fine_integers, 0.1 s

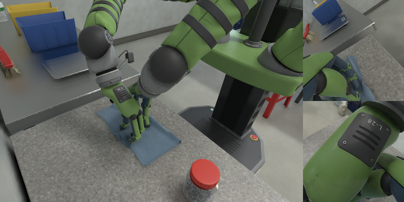R 701 40 816, 0 -7 -100, -2 100 -7, 26, tips 15 20 147, 23 61 143, 6 60 143. L 637 32 816, 0 7 -100, -3 100 7, 25, tips 15 -20 147, 23 -60 143, 6 -60 144. Camera 897 365 1238, -51 -58 -64, -78 63 4
70061,4008,81628,-377,31362,-1060,2592,1461,1958,14653,2317,6067,14312,620,6033,14330,63719,3179,81639,-517,31374,1065,2535,1483,-1956,14654,2300,-5993,14335,603,-5987,14371

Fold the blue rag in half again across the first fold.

70085,4023,81337,-382,31384,-1444,1819,1461,2458,14653,2316,5789,14420,620,5633,14430,63735,3150,81254,-503,31348,1365,1686,1483,-2455,14654,2300,-5593,14335,603,-5487,14371
